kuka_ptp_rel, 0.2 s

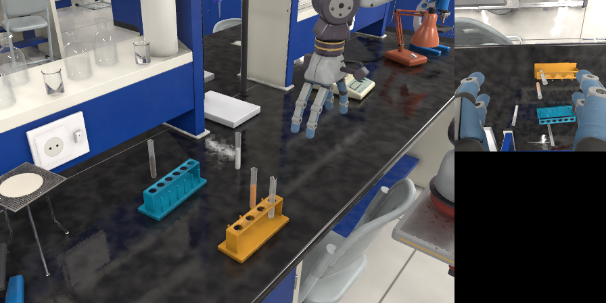R joints -46 1 110 0 69 -44, 547 300 1210, 0 0 -100, 0 100 0, 126, tips 18 -74 147, 18 74 147, -18 74 147, -18 -74 147. Torso joints 455. Base. Camera 138 1109 1655, 55 -65 -52, -76 -64 0

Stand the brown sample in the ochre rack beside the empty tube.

SET_base({forward 0.0, left 53.2, turn_left 0.03})
